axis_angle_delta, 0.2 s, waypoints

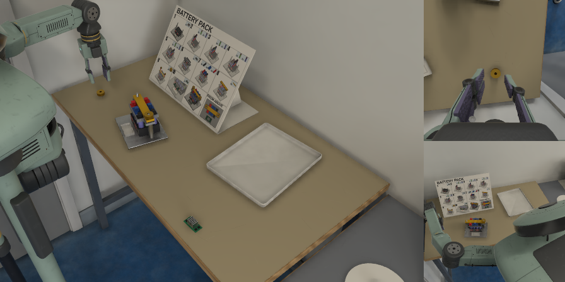R 702 351 89, 0 -1 -100, -91 41 0, 41. Base. Camera -98 -732 925, 60 44 -67, 59 -81 0

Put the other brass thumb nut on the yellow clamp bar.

position: 0.2 1.3 -2.9; rotation: 0.00 0.00 1.00 10.5
base: 0.0 0.0 0.0
